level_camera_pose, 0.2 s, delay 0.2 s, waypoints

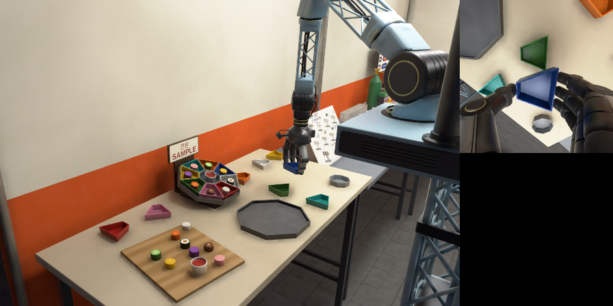R 292 591 1479, 0 100 3, -19 -3 98, 70, tips 0 -49 176, 30 45 178, 0 45 178, -30 45 178. Camera 717, 0 34 94, 100 -1 0
R573648620500600503481497598070t500500500i500500500m500500500r500500500

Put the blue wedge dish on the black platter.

R568648605500600503510497599055t500512498i500493499m500493499r500493499
